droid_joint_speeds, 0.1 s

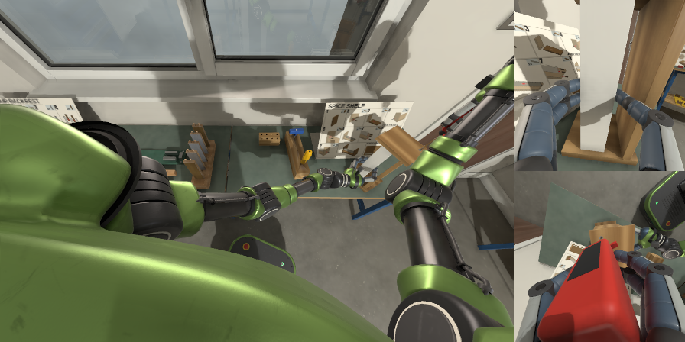R joints 13 55 87 -16 -104 -165, 696 -392 425, 0 0 -100, -79 61 0, 31, tips 0 -24 144, 12 27 146, -12 21 144. L joints -38 31 42 113 -38 -28, 660 -295 148, 84 -54 0, -54 -84 0, 41, tips 0 28 144, 12 -31 147, -12 -31 146. Torso joints 584. Base. Camera 94 24 831, 43 19 -88, 40 -92 0

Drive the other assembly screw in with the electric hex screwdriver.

[0.00, 0.00, 0.00, 0.00, 0.00, 0.00, 0.87, 0.000, 0.000, 0.000, 0.000, -0.021, -0.022, 0.000, 0.026, 0.027, 0.00, 0.00, 0.00, 0.00, 0.00, 0.00, 0.79, 0.000, 0.000, 0.000, 0.000, 0.000, 0.000, 0.000, 0.000, 0.000, 0.000, 0.000, 0.000, 0.00]
